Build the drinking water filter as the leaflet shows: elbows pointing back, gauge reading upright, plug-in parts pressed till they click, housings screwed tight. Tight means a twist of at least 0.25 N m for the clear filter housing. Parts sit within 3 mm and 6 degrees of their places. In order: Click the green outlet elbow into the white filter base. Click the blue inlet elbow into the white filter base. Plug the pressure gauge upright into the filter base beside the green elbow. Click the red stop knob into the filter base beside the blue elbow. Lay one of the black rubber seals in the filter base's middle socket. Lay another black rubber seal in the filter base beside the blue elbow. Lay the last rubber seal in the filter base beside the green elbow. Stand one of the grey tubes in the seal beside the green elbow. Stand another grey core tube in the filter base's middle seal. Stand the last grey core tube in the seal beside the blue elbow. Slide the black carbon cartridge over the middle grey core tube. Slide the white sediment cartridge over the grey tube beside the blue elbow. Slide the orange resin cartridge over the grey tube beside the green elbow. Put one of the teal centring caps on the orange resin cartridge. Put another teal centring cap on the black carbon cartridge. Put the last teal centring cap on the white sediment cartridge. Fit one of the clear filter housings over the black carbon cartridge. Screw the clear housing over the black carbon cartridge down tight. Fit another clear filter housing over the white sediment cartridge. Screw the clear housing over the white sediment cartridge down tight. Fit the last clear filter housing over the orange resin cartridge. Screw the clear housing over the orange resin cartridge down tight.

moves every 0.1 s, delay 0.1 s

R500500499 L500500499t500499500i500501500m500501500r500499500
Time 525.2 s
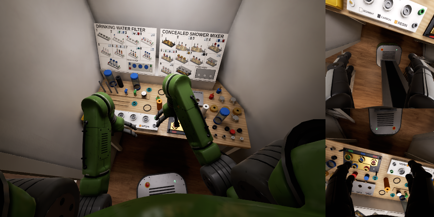C559 R510648319500600500401500487126t518426647i518574647m482574647r482426647e542613255 L446655304499600500599501513126t518574647i518426647m482426647r482574647e448618231

L501501502500495500500t500494500i500506500m500506500r500494500
L502503506500489500500t500488500i500512500m500512500r500488500
L504506512500479500500t500489500i500511500m500511500r500489500e500503511
L505510518500469500500t500491500i500511500m500511500r500489500e500501515
L505511522500463500500t500494500i500511500m500511500r500489500e500501518
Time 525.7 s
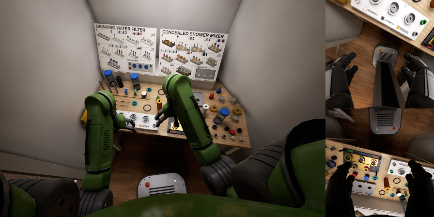C559 R510648319500600500401500487126t518426647i518574647m482574647r482426647e542614256 L448658309500600499591501541104t518560647i518440647m482440647r482560647e448619236

L505511523501462500500t500495500i500511500m500511500r500489500e500502519
L506511523501461500500t500495500i500511500m500511500r500489500e501506520
L507513522501460500500t500493500i500511500m500511500r500489500
L507514521501460500500t500492500i500511500m500511500r500489500
L507513522501461500500t500492500i500512500m500512500r500488500
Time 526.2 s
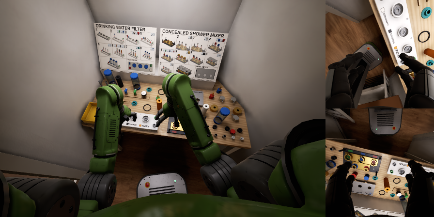C559 R510648319500600500401500487126t518426647i518574647m482574647r482426647e542613255 L450664322500600499541501591077t518550647i518457647m482457647r482543647e448622248

L506512523501461500500t500491500i500512500m500512500r500488500
L506511524501460500500t500491500i500512500m500512500r500488500
L506511523501460500500t500492500i500512500m500512500r500488500
L505511521501461500500t500489500i500506500m500506500r500494500
L505511521501461500500t500488500i500505500m500505500r500495500
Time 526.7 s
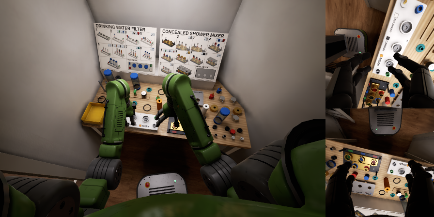C559 R510648319500600500401500487126t518426647i518574647m482574647r482426647e542613255 L453671334500600499470501595046t518536647i518474647m482474647r482526647e449629260

L506512522501460500500t500488500
L506512522501460500500t500494498i500512497m500512497r500488497
L506512522501461500500t500498500i500501500m500501500r500499500
L505511522501461500500t500499500i500498500m500498500r500502500
L505512522501460500500
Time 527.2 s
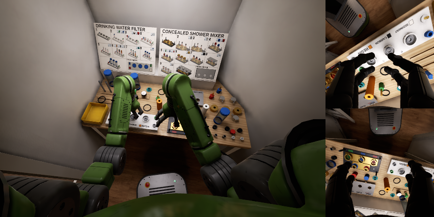C559 R510648319500600500401500487126t518426647i518574647m482574647r482426647e542613255 L456678346500600499414501552031t518525647i518478646m482478646r482522646e450631271

L506512522501461500500
L506511522501462500500
L505509518501467500500
L504506513501476500500
L502503506501486500500
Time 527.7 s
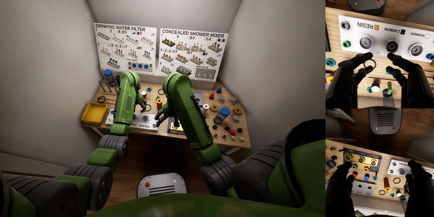C559 R510648319500600500401500487126t518426647i518574647m482574647r482426647e542613255 L458684357500600500400500493032t518525647i518476646m482476646r482524646e452630280

L501500501
L500500499
hold
R500499499
L500499499 B502503498
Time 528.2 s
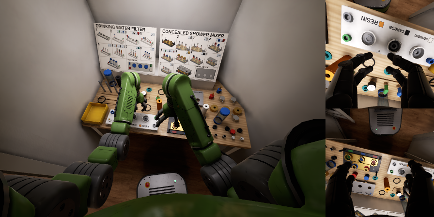C559 R510648319500600500401500487126t518426647i518574647m482574647r482426647e542613255 L459684358500600500401500488032t518525647i518476646m482476646r482524646e452630281

B507511492
B515523483
B522533476
B528542470
B533548465
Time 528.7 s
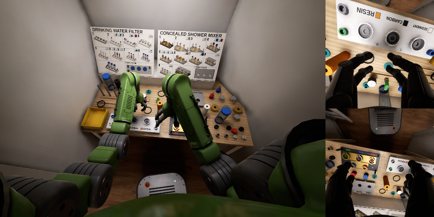C559 R508647319499600500401499487126t518426647i518574647m482574647r482426647e540613256 L457684358500600501401500488032t518525647i518476646m482476646r482524646e450630282

B536552462
B536552461
B535551462
B532547465
B527540470
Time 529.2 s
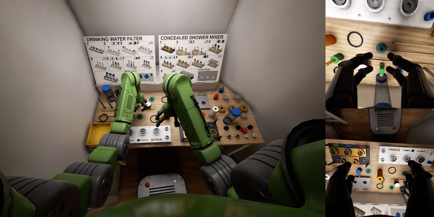C559 R510648319500600500401500487126t518426647i518574647m482574647r482426647e543613254 L459684357500600500401501488032t518525647i518476646m482476646r482524646e453630281

B521531477
B514521484
B507511492
hold
hold
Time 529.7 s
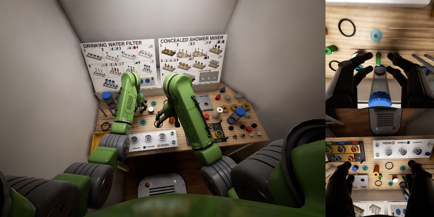C559 R511647318500600500401500487126t518426647i518574647m482574647r482426647e544613253 L460684357500600500401501488032t518525647i518476646m482476646r482524646e454630280

hold
hold
hold
hold
hold
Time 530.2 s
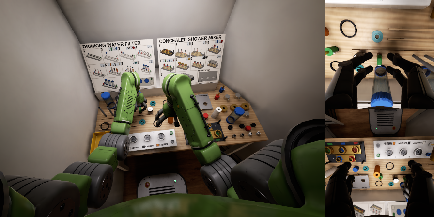C559 R510648319500600500401500487126t518426647i518574647m482574647r482426647e542613255 L459684358500600500401500488032t518525647i518476646m482476646r482524646e452630281

hold
hold
hold
L502505500
L502511502
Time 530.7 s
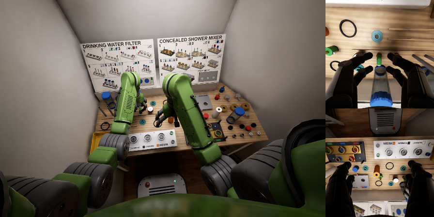C559 R509647319500600500401500487126t518426647i518574647m482574647r482426647e542613255 L459685358500600500401500488032t518525647i518476646m482476646r482524646e452630281

L502515502
L501514500
L501509498
hold
L500499499
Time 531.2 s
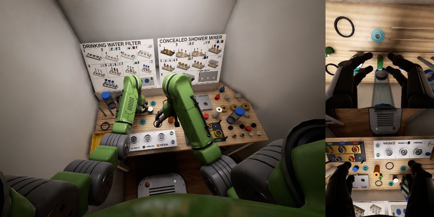C559 R510647319500600500401500487126t518426647i518574647m482574647r482426647e542613255 L460691358500600500401500488032t518525647i518476646m482476646r482524646e452630281

hold
hold
hold
hold
hold
L500498498
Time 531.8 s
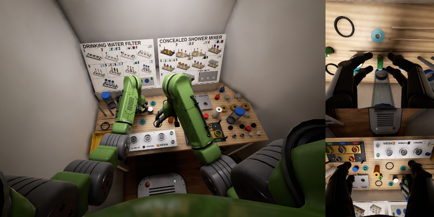C559 R510647319500600500401500487126t518426647i518574647m482574647r482426647e542613255 L459691358500600500401500488032t518525647i518476646m482476646r482524646e452630281

hold
hold
hold
L499507498
L498515496
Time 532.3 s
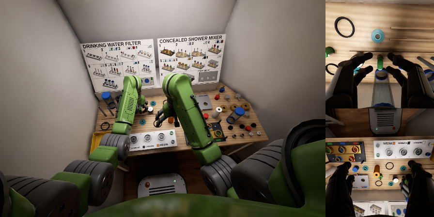C559 R510647319500600500401500487126t518426647i518574647m482574647r482426647e542613255 L459691358500600500401500488032t518525647i518476646m482476646r482524646e452631281

L498518496500499499500
L499516497
L500510499500500500500
hold
hold
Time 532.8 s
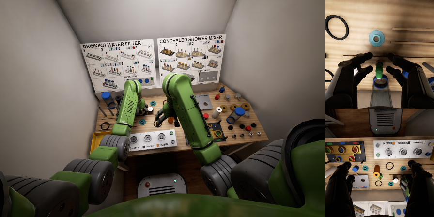C559 R510647319500600500401500487126t518426647i518574647m482574647r482426647e542613255 L459698357501600500401501487032t518525647i518476646m482476646r482524646e452631281

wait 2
Lt500495500i500505500m500505500r500495500
hold
Lt500495500i500505500m500505500r500495500
Lt500495500i500505500m500505500r500495500
Lt500495500i500505500m500505500r500495500
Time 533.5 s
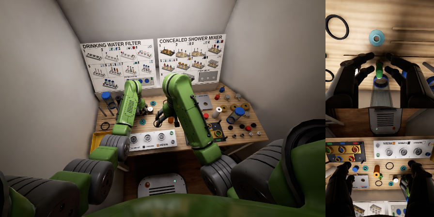C559 R510647319500600500401500487126t518426647i518574647m482574647r482426647e542613255 L459698357501600500401501487022t518519647i518481646m482481646r482519646e452631280

Lt500495500i500505500m500505500r500495500
Lt500495500i500505500m500505500r500495500
Lt500495500i500505500m500500499r500500499
Lt500495500i500505500m500500499r500500499
Lt500495500i500505500
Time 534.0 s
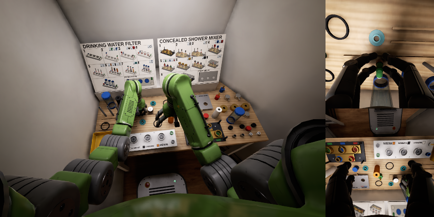C559 R510647319500600500401500487126t518426647i518574647m482574647r482426647e542613255 L459698357501600500401501487006t518511647i518488647m482484647r482516647e452631280

Lt500495500i500505500
Lt500496500i500505500m500499500r500501500
Lt500499499i500503498m500503499r500497499
Lt500495497i500509495m500510497r500490497
Lt500489494i500517491m500518493r500482493
Lt500486493i500519490m500520491r500480491
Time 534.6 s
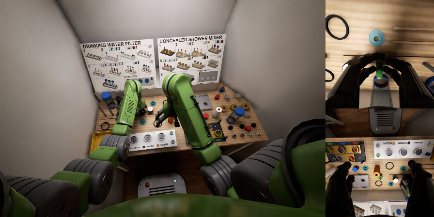C559 R510647319500600500401500487126t518426647i518574647m482574647r482426647e542613255 L459698357501600500401501487000t518505646i518494645m482486646r482514646e452631280

Lm500520492r500480492
Li500518491
hold
R503500501500501500500t500505500i500495500m500495500r500505500 L500495499
R508500505500503500500t500511500i500489500m500489500r500511500 L499486499
R517501510500506500500t500511500i500489500m500489500r500511500 L499476499
R527502517500509500500t500509499i500489499m500489499r500511499 L501466498
R535503522500511500500t500506500i500489500m500489500r500511500 L509463493
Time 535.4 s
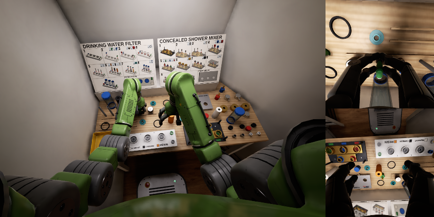C559 R515648322500600499400500493109t518438647i518562647m482562647r482438647e542613257 L459691357501600500401501487000t518505646i518494646m482486646r482514646e452631280

R541504526501513500500t500505500i500489500m500489500r500511500 L521465484500500500500
R545504529501515500500t500506500i500488500m500488500r500512500 L533474474
R547505530501515499500t500507500i500489500m500489500r500511500 L543483467500500500500
R547505530501515499500t500508500i500489500m500489500r500511500e506500526 L547491463500500500500
R546505531501515499500t500508500i500495500m500495500r500505500e508495526 L546496461500500500500e507503487
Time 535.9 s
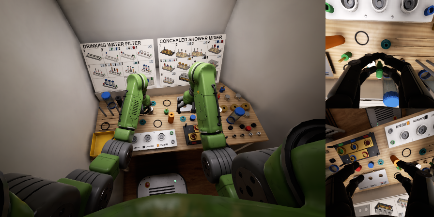C559 R537651338499600499402499518081t518448647i518545647m482545647r482455647e544614267 L474677346501600502401501487000t518505646i518494646m482486646r482514646e457633271

R545504531501515499500t500509500i500495500m500495500r500505500e510494528 L545498463500500500500e511508480
R544504531501515499500t500509500i500496500m500496500r500504500e512494529 L545500464e511508483
R542504529501515499500t500498500i500498500m500498500r500502500e513495528 L545502465500500500500e511505484
R538503527502513499500t500503500i500490499m500490499r500510499 L546504464
R530503520502510499500i500499500m500499500r500501500 L543511466500500499500
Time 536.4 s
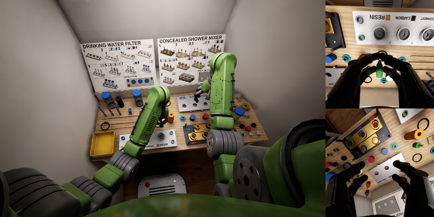C559 R560654354499600499410500544066t518457647i518538647m482538647r482462647e551611282 L498677328500600503401500487000t518505646i518494646m482486646r482514646e463636261

R520501513501507499500t500505500 L536520470
R511500507501504499500t500504500 L524524478500500499500
L511522489
Rt500501500 L503515496
L500506498
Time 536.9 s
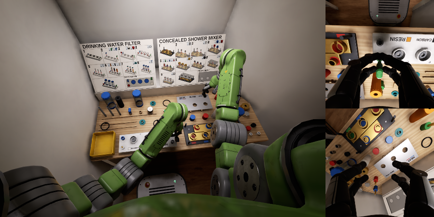C559 R568655359500600500415500552058t518463647i518537647m482537647r482463647e553611286 L511687317500600503401500487000t518505646i518494646m482486646r482514646e464639256

hold
hold
hold
L499500499
hold
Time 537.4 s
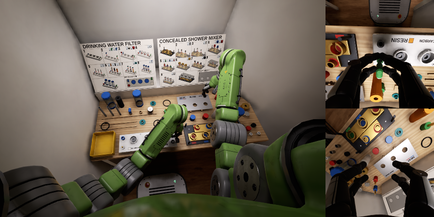C559 R568655359500600500415500552059t518463647i518537647m482537647r482463647e553611286 L512688317500600503401501487000t518505646i518494646m482486646r482514646e464639256

hold
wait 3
R498498498
hold
L498499499
hold
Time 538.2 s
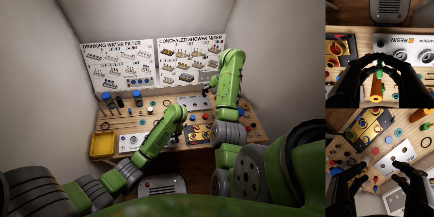C559 R568654359500600500415500552059t518463647i518537647m482537647r482463647e553611286 L511688317500600503401501487000t518505646i518494646m482486646r482514646e464639256

hold
hold
L499502499
L498504500
L498505500
L499505500501499500500
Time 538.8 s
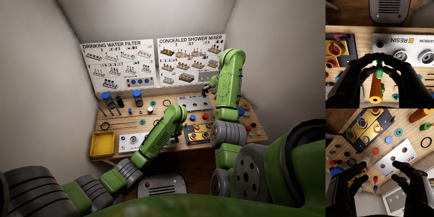C559 R568654359500600500415500552059t518463647i518537647m482537647r482463647e553611286 L511689317500600503401501487000t518505646i518494646m482486646r482514646e463639256

L500504499
L499503499
L499502499
hold
hold
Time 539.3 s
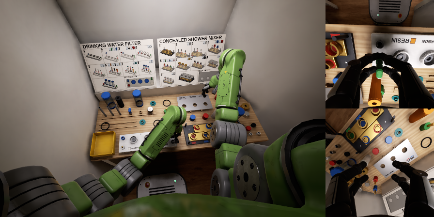C559 R568654359500600500415500552059t518463647i518537647m482537647r482463647e553611286 L511691318500600504401501487000t518505646i518494646m482486646r482514646e463640256

hold
hold
L499503497502501501500
L499505496504501502500
L499507497
L498507499
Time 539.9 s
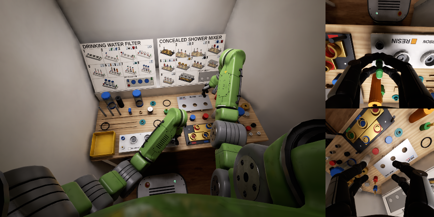C559 R568654359500600500415500552059t518463647i518537647m482537647r482463647e553611286 L511693317499600507401499488000t518505646i518494646m482486646r482514646e463640254

L498507499
L498507499
hold
hold
Lm500519492
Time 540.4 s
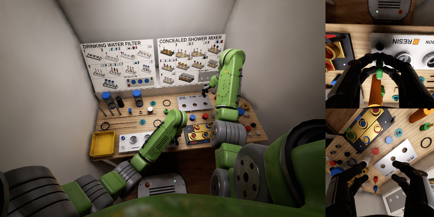C559 R568654360500600500415500552059t518463647i518537647m482537647r482463647e553611287 L511694318499600508401500488000t518505646i518494646m482486646r482514646e463641255

Lr500481492
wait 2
L498502499t500491496i500514494m500514495r500486495
L498499499t500493497i500510495m500511496r500489496
L498497499t500495498i500508497m500509497r500492497
L499496499t500496499i500506498m500507498r500494498
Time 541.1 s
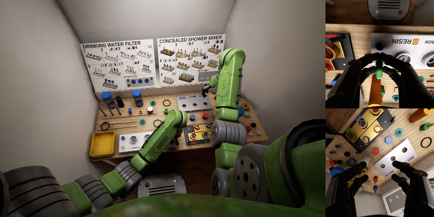C559 R568654360500600500415500552059t518463647i518537647m482537647r482463647e553611286 L511694317499600508401499488000t518506646i518494646m482485646r482514646e463640254

L499495499i500505498m500506498r500495498
L499494498t500497498i500504498m500506498r500496498
Lt500497499m500505499r500496499
L499497499501500500500t500498499i500503499r500497499
Lm500505498
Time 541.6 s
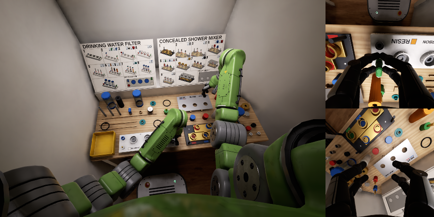C559 R568654359500600500415500552059t518463647i518537647m482537647r482463647e553611286 L511692317499600508401500488000t518506647i518493646m482484647r482514646e463640254

Lm500505498r500498499
Lt500498499i500503499
Lm500504498
hold
Lt500503500i500498500m500501499r500501500
Lt500512500i500489500m500496499r500506500
Lt500516500i500484500m500493500r500509500
Lt500514500i500486500m500493500r500508500
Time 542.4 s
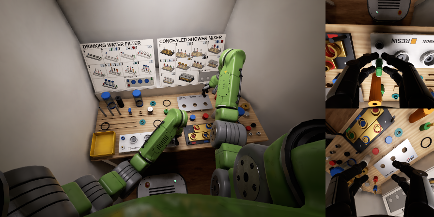C559 R568654359500600500415500552059t518463647i518537647m482537647r482463647e553611286 L511692317499600508401500488016t518517647i518485646m482480646r482519646e463640254

Lt500507500
Li500496500
hold
L500499499
L500493499
L498485500
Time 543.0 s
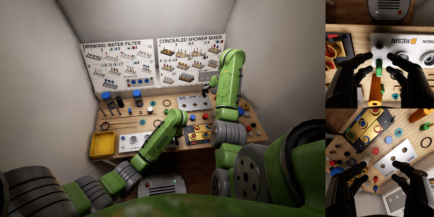C559 R568654359500600500415500552059t518463647i518537647m482537647r482463647e553611286 L511692317498600508401499487032t518524647i518476647m482476647r482524646e463640254

L491478505
L481473512
L469475520499500500500
L460481525498500500500
L456485528498500500500
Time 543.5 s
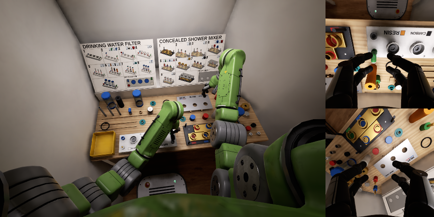C559 R568654359500600500415500552059t518463647i518537647m482537647r482463647e553611286 L502680323499600507401500488032t518524647i518476647m482476647r482524646e461638258

L455488529
L456488529499500500500
L456488530499500500500
L456488529
L455489529499500501500
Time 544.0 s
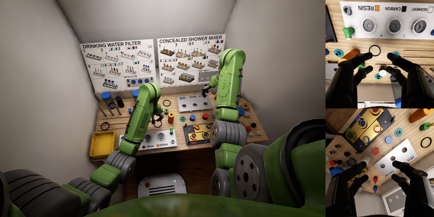C559 R568654359500600500415500552059t518463647i518537647m482537647r482463647e553611286 L478674339500600504401501488032t518524647i518476647m482476647r482524646e456634267

L455489528
L456488528499500500500
L455489527499500500500
L454492528
L455499527499500501500
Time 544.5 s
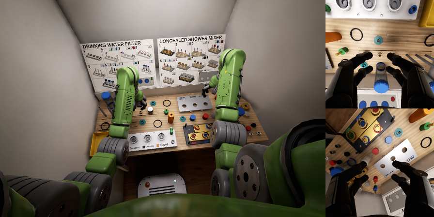C559 R568654359500600500415500552059t518463647i518537647m482537647r482463647e553611286 L455669354501600502401501488032t518524647i518476647m482476647r482524646e449627281

L460507525
L473520518500500500500
L485532510
L495539502
L500539499
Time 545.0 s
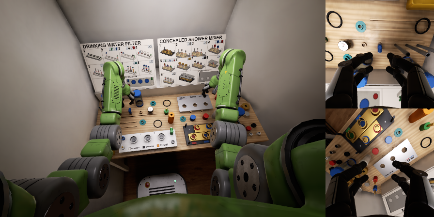C559 R568654359500600500415500552059t518463647i518537647m482537647r482463647e553611285 L440679364501600499401501488032t518524647i518476647m482476647r482524646e445625287

L502532498
L502521498
L501510498
hold
L500500499
